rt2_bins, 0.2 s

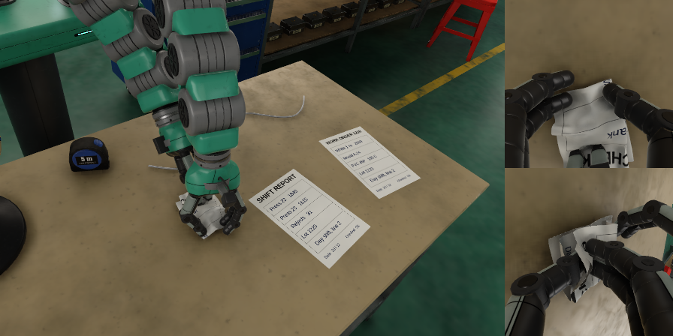R 758 -16 27, 70 -11 -71, 69 -14 71, 0, tips 0 -7 146, 12 5 147, -12 4 148. L 824 -44 17, 20 -8 -98, -45 -89 -2, 27, tips 0 22 145, 12 -22 146, -12 -23 145. Camera 1099 -372 602, -39 60 -70, 74 66 14

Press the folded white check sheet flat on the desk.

0 127 128 126 128 131 128 255 128 128 128 128 128 128 128 128 128 128 128 128 128 128 128 196 128 128 128 128 128 128 128 128 128
